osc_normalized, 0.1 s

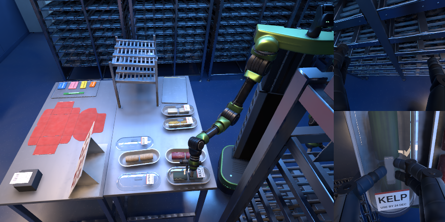R 586 -526 85, -4 -15 -99, -95 -29 8, 9, tips 0 -12 144, 12 14 146, -12 14 146. L 380 249 204, 73 46 -51, 32 -88 -35, 126, tips 0 75 145, 12 -74 147, -12 -74 147. Base. Camera 1284 -499 1289, -70 -18 -69, -25 97 0

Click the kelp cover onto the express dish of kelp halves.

[-0.004, 0.000, -0.021, 0.000, 0.000, 0.000, 1.00, 0.000, 0.000, 0.000, 0.000, 0.000, 0.000, 0.000, 0.000, 0.000, 0.000, 0.000, 0.000, 0.000, 0.000, 0.000, -1.00, 0.000, 0.000, 0.000, 0.000, 0.000, 0.000, 0.000, 0.000, 0.000, 0.000, 0.000, 0.000]
